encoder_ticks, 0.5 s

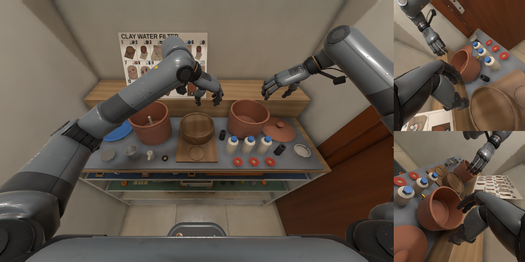R joints 51 72 -29 82 113 -84 -77, 619 -346 237, 26 0 -97, -2 100 0, 66, tips 17 5 124, 27 87 125, 6 89 125, -16 87 121. L joints 60 36 -41 110 70 -78 -13, 557 -42 248, 23 4 -97, -14 99 0, 48, tips 17 -14 124, 26 -79 124, 6 -79 125, -16 -80 121. Torso joints 629. Base. Head 0 50. Camera 127 0 579, 64 0 -77, 0 -100 0
2633,2867,1713,2977,3333,1088,1176,66,17,5,124,27,87,125,6,89,125,-16,87,121,2733,2455,1584,3297,2841,1159,1900,48,17,-14,124,26,-79,124,6,-79,125,-16,-80,121,629,0,0,2048,2048,2617

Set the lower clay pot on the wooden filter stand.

2621,2863,1711,2978,3328,1100,1170,53,17,10,124,27,78,125,6,79,125,-16,79,121,2840,2287,1508,3050,2825,1231,1800,48,17,-14,124,27,-78,125,6,-78,125,-16,-80,121,629,0,0,2048,2050,2617
